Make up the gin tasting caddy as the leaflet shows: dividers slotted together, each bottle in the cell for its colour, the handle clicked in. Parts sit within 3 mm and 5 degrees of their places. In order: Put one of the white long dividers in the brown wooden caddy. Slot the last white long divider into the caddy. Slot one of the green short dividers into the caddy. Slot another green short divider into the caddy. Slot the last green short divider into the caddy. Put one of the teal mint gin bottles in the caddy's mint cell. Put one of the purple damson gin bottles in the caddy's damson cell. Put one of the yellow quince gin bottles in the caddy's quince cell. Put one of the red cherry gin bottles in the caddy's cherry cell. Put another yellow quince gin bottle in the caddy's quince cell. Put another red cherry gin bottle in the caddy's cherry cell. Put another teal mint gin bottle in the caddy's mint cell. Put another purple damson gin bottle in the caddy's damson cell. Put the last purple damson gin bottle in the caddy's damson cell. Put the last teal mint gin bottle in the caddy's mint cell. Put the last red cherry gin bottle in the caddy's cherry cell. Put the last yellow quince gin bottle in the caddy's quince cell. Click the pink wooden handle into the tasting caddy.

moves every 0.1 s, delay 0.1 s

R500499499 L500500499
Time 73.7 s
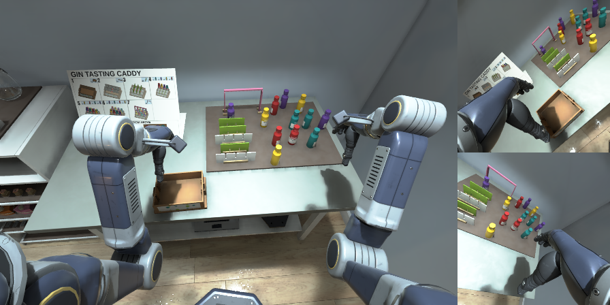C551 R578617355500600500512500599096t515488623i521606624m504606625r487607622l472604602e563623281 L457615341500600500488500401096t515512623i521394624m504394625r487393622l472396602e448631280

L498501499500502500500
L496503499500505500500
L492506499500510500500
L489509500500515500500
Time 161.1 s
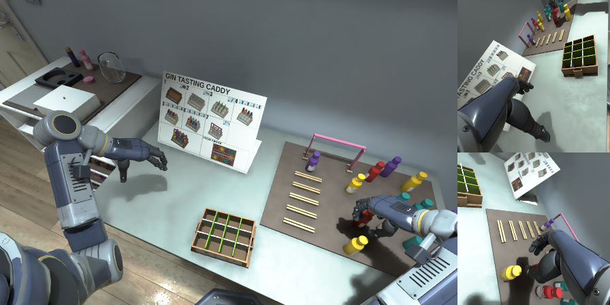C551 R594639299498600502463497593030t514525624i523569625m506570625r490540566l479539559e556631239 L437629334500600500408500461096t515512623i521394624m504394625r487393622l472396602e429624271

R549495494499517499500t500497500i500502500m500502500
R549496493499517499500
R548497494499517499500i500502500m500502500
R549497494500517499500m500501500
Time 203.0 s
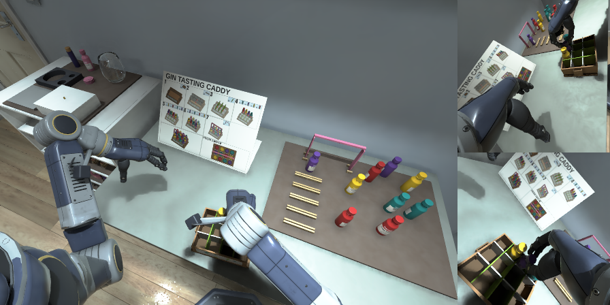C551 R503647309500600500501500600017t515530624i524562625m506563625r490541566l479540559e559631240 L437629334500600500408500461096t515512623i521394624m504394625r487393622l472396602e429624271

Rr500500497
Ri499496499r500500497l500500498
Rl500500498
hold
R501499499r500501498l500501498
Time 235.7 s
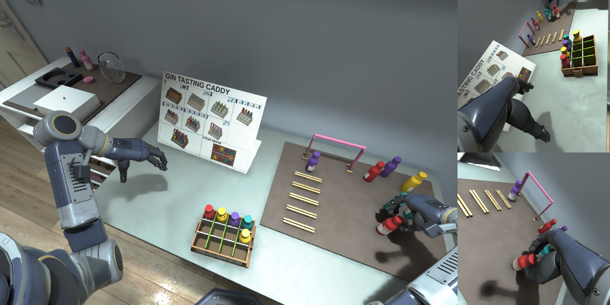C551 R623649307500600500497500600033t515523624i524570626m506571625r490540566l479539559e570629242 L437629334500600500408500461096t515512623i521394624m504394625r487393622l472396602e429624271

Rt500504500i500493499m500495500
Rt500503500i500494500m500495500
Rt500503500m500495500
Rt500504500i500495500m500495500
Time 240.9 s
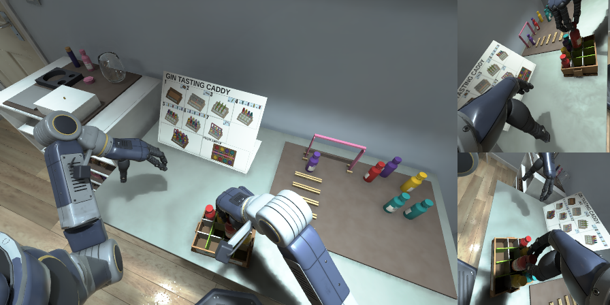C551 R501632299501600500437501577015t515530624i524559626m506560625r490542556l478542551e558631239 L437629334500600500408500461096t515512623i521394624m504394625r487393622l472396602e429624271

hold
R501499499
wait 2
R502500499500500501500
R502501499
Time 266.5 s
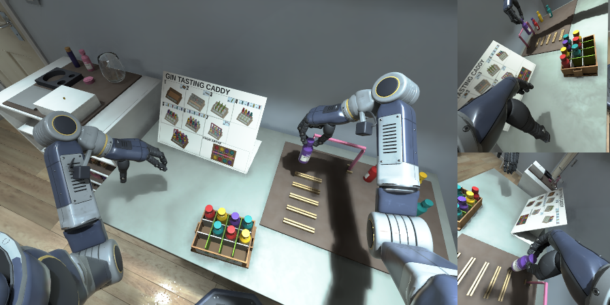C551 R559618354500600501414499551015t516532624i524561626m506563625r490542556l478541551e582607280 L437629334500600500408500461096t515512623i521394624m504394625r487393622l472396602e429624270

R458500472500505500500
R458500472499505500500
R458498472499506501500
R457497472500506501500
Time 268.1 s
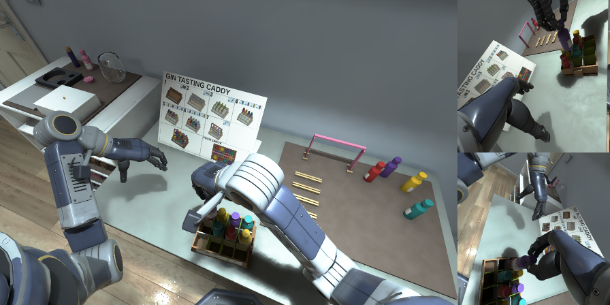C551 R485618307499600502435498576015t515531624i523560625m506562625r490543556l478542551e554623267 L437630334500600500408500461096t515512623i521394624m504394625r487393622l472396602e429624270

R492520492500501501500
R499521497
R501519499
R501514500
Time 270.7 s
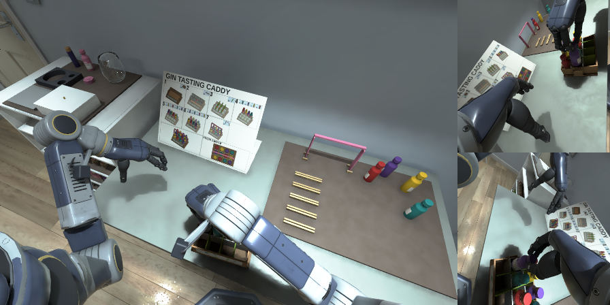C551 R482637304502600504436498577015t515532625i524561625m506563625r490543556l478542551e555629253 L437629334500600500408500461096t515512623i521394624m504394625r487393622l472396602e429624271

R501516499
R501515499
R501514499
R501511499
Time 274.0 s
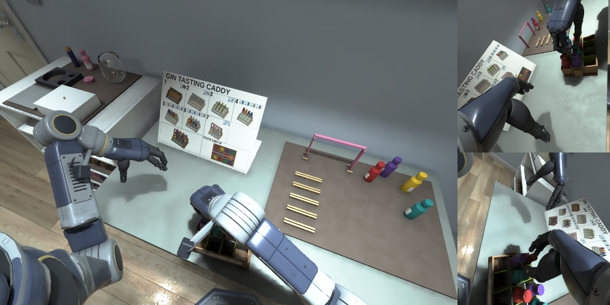C551 R486637306502600504439498579031t515524625i524569625m506569625r490540566l479540559e557630248 L437629334500600500408500461096t515512623i521394624m504394625r487393622l472396602e429624271

R549497514500508500500i500501500
R549498515500509501500
R548497516500509500500
R549498517499509500500
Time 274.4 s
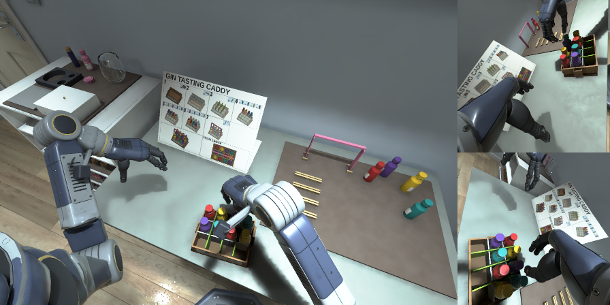C551 R506636312501600504449497586031t515524625i524570625m507570625r490540566l479540559e558631239 L437629334500600500408500461096t515512623i521394624m504394625r487393622l472396602e429624271

R549498517500509500500
R547498516500509500500
R546498515500509500500t500499499m500501500
R548498514500509500500
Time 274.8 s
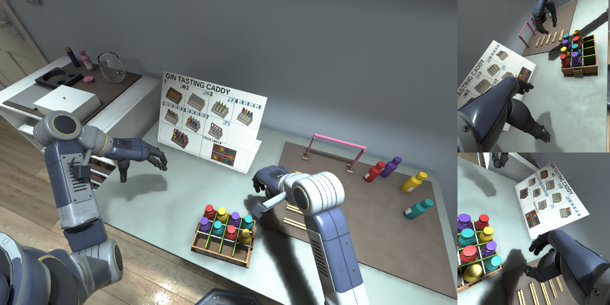C551 R527635320502600503461498592032t515524625i524570625m507570625r490540566l479540559e558631237 L437629334500600500408500461096t515512623i521394624m504394625r487393622l472396602e429624271

R549499514500509500500t500499500i500501500
R549499515500509500500
R549499516500509500500
R549499517500509500500
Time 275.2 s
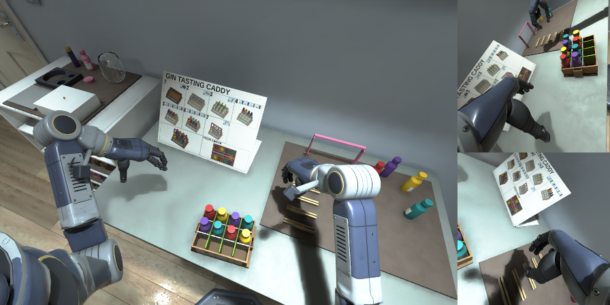C551 R548634327501600503474498597033t515523624i524571625m507571625r490540566l479540559e559631241 L437629334500600500408500461096t515512623i521394624m504394625r487393622l472396602e429624271

R549499517500509500500e516495516
R548498516500510500500
R548497515500510500500t500499500i500501500m500501500
R548497514500509500500
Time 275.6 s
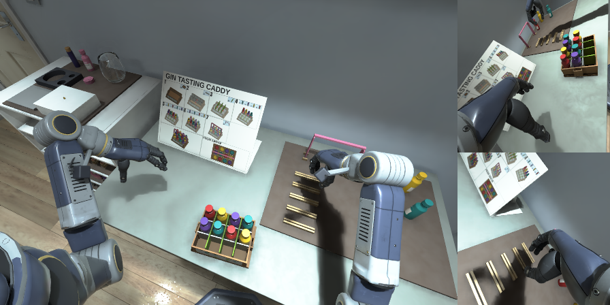C551 R570634335501600502488498599033t515523625i524571625m507571625r490540566l479540559e565629247 L437629334500600500408500461096t515512623i521394624m504394625r487393622l472396602e429624270

R548498514500509500500
R548499515500509500500
R548499516501509500500
R548498516501509500500
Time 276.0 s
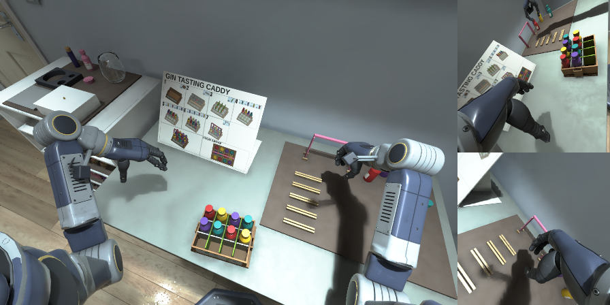C551 R591634341501600501501499600035t515522625i524572625m507572625r490540566l479540559e572626255 L437629334500600500408500461096t515512623i521394624m504394625r487393622l472396602e429624270

R547497516500509500500t500499500m500501500
R548496515500509500500
R549496515500509499500i500501500
R549497515500509499500
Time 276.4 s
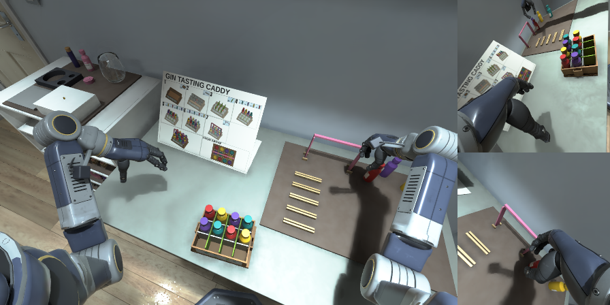C551 R612633349500600501515499599036t515521625i524572625m507572625r490540566l479540559e581620262 L437629334500600500408500461096t515512623i521394624m504394625r487393622l472396602e429624270

R548498515501509500500
R547498516501509500500
R546500516500510500500t500499500
R546502517500510499500
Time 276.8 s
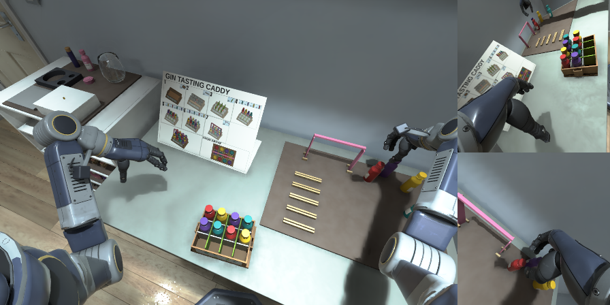C551 R633632356499600500528500596037t515521625i524573625m507573625r490540566l479540559e589610270 L437629334500600500408500461096t515512623i521394624m504394625r487393622l472396602e429624270

R538507513501508499500
R522515507
R508521502
R501522499
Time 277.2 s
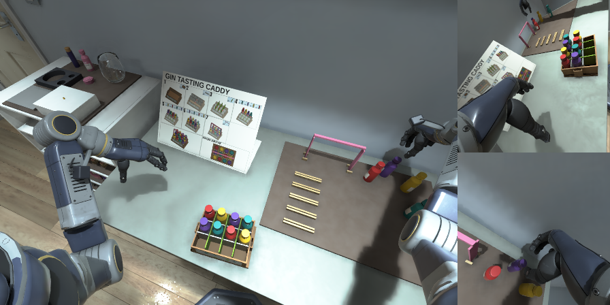C551 R649636362499600500538500592038t515520625i524573625m507573625r490540566l479540559e595600276 L437629334500600500408500461096t515512623i521394624m504394625r487393622l472396602e428624270

R498520498
R498518498
R498515498
R499510499
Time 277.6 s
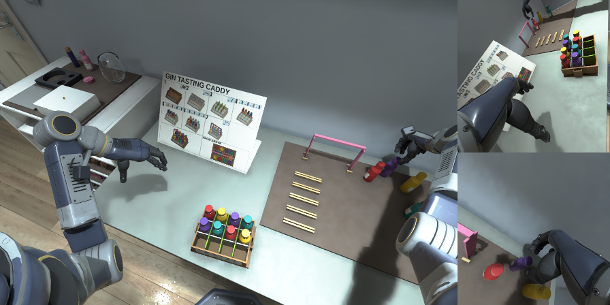C551 R649645362500600501538500592038t515520625i524573625m507573625r490540566l479540559e594602275 L437629334500600500408500461096t515512623i521394624m504394625r487393622l472396602e429624270

R499505499
hold
R499500499
hold
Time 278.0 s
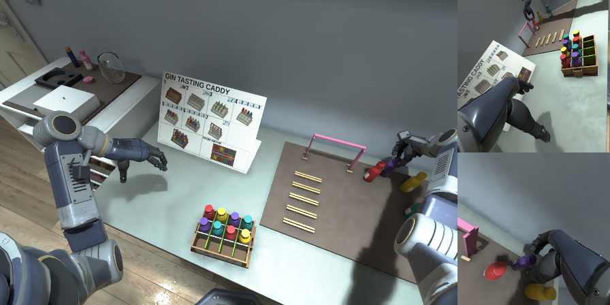C551 R649648362500600501538499592038t515520625i524573625m507573625r490540566l479540559e594603275 L437629334500600500408500461096t515512623i521394624m504394625r487393622l472396602e428624270

hold
hold
hold
R498499499
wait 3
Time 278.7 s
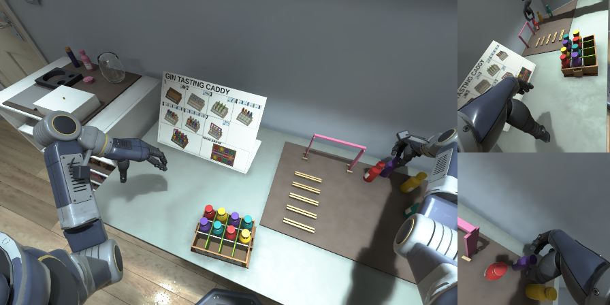C551 R649648362500600501538499592038t515520625i524573625m507573625r490540566l479540559e594603275 L437629334500600500408500461096t515512623i521394624m504394625r487393622l472396602e428624270

Rt500506500i500495500m499495500
hold
Rt500506500m500495500
Rt500505500i500495500m500495500
Rt500505500i500495500m500495500
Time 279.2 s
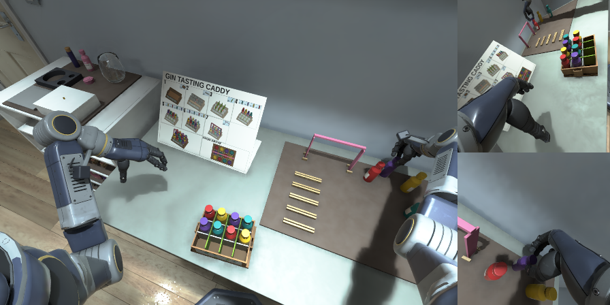C551 R649648362500600501538499592027t515526625i524568625m506568625r490540566l479540559e594603275 L437629334500600500408500461096t515512623i521394624m504394625r487393622l472396602e428624270

Rt500505500i500495500m500495500
Rt500505500i500495500m500495500
Rt500501500i500495500m500499500
Ri500495500
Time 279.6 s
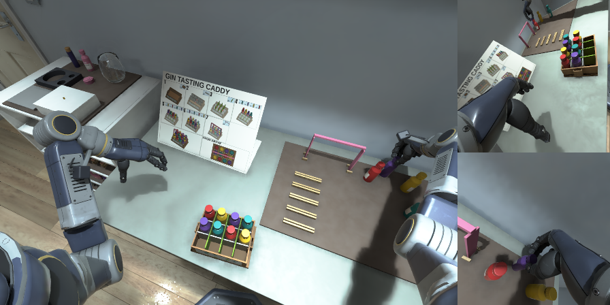C551 R649648362500600501538499592018t515530625i524562625m506563626r490540566l479540559e594603275 L437629334500600500408500461096t515512623i521394624m504394625r487393622l472396602e429624270

Rt500500499i500495500
Rt501507498i499499499m500496498
Rt501512497i499498499m500494498r500500498l500500498
Ri499499499m500495499r500500497
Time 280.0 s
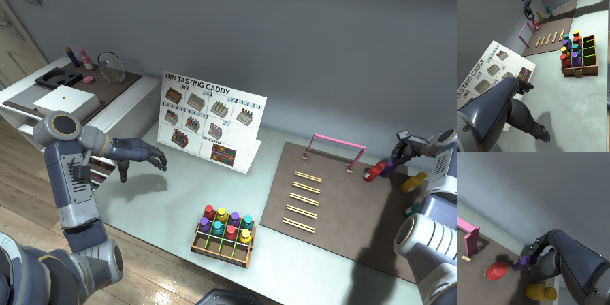C551 R649648362500600501538499592017t515529625i524560626m506562625r490540566l479540559e594603275 L437629334500600500408500461096t515512623i521394624m504394625r487393622l472396602e429624270

R499495499t501510498i499497499l500500497
R499488499m500495498r500500497
R500478499i499496499r500500497l500500498
R501469498t500509498l500500498
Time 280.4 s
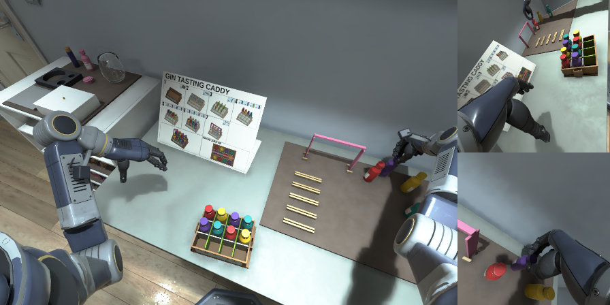C551 R648645362500600501538499592016t515531625i523561626m506563626r490540562l479540556e594603275 L437629334500600500408500461096t515512623i521394624m504394625r487393622l472396602e428624270

R501463498m500494498r500500497l501501498
R500462498t500511497i500495498l501501498e509489503
R500462497r500501497l500501498
R499463497m499493497l500500498
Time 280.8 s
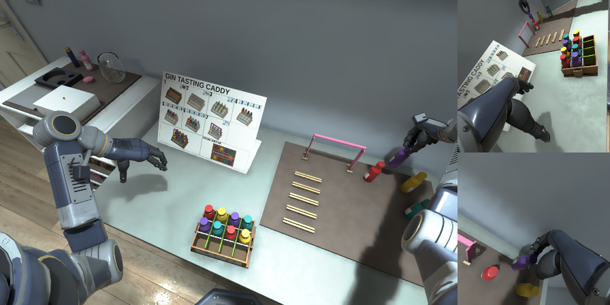C551 R649631361500600501538499592016t515531625i524560625m507563626r490540559l479541554e596600276 L437629334500600500408500461096t515512623i521394624m504394625r487393622l472396602e428624270

R490468494500499500500r500501498l500500498
R476477488500495500500r500501498l500501498
R464487481499492500500
R458494476499491501500
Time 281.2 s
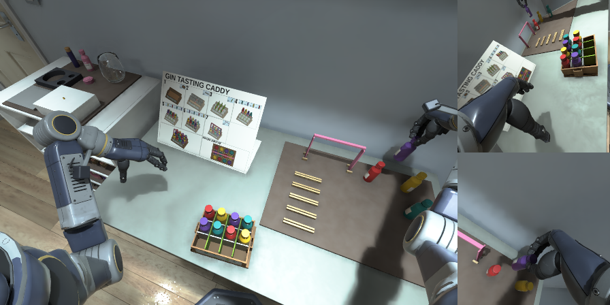C551 R642619358500600501534499594015t515531625i524560625m506562626r490541557l478541551e597600275 L437629334500600500408500461096t515512623i521394624m504394625r487393622l472396602e428624270

R455498475500490501500t500511497r500502499
R455499476500489501500
R455499476500489500500
R453500476500490500500
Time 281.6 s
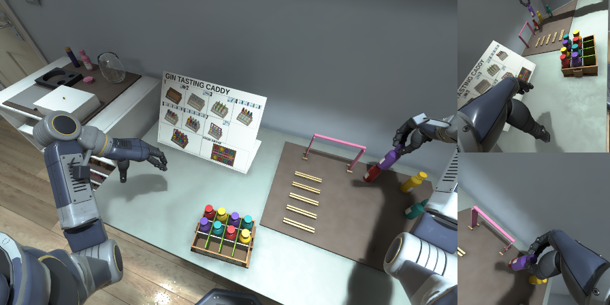C551 R624617348500600501520499598015t515531625i524560625m506562626r490543556l478542551e590611269 L437629334500600500408500461096t515512623i521394624m504394625r487393622l472396602e429624270

R453501476499490501500
R454500476499489501500
R455500476499489501500
R454501476500490501500
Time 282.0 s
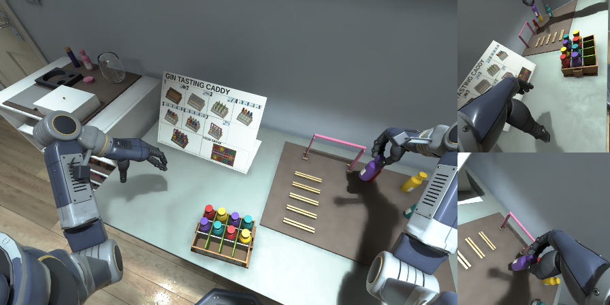C551 R604617337500600501505499600015t515531625i524560625m506562626r490543556l478542551e582619262 L437629334500600500408500461096t515512623i521394624m504394625r487393622l472396602e429624270

R453501476500490501500
R453500475499489501500
R454500475499489500500
R455500476500490500500
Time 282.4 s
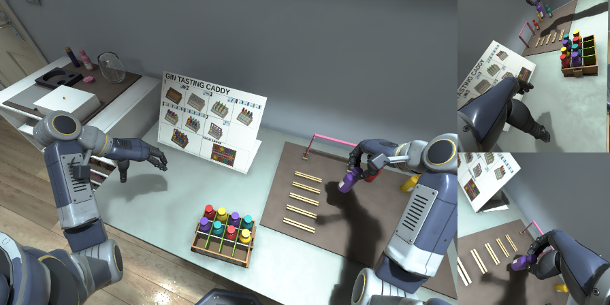C551 R584618327500600501490499599015t515531625i524560625m506562626r490543556l478542551e575625255 L437629334500600500408500461096t515512623i521394624m504394625r487393622l472396602e429624270

R455500476500490501500
R455500475500490501500
R454500475499490501500
R454501475499490501500
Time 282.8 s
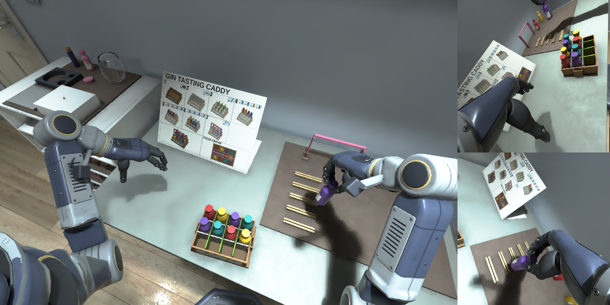C551 R564618317499600502475498597015t515531625i524560625m506562626r490543556l478542551e567628249 L437629334500600500408500461096t515512623i521394624m504394625r487393622l472396602e429624270

R456500475500490500500
R458499475500490500500
R457499475500489501500
R456500475500490501500
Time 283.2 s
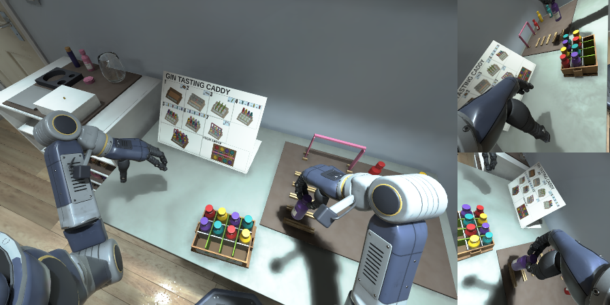C551 R545618306499600501461499592015t515531625i524560625m506562626r490543556l478542551e561631242 L437629334500600500408500461096t515512623i521394624m504394625r487393622l472396602e429624271

R456501475500490501500
R457500475500490501500
R457500475500490500500
R457499476500490500500
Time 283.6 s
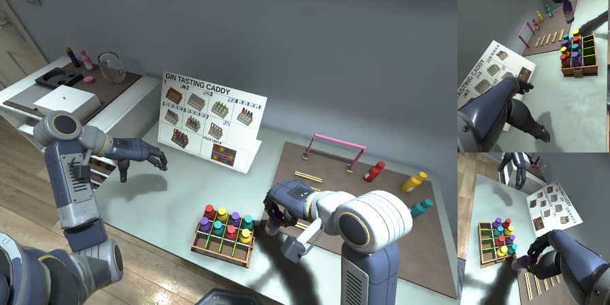C551 R526618296499600501447498585015t515531625i524560625m506562626r490543556l478542551e557631236 L437629334500600500408500461096t515512623i521394624m504394625r487393622l472396602e429624271

R460502479500491501500
R467508483500492501500
R477514487500494500500t499511497
R489518493
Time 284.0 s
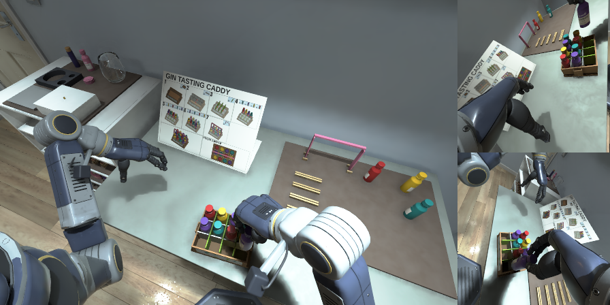C551 R510621287499600501437498577015t515531625i524560625m506562626r490543556l478542551e557631234 L437629334500600500408500461096t515512623i521394624m504394625r487393622l472396602e429624271

R498520497
R501518499
R501514499
R501510499e493496480
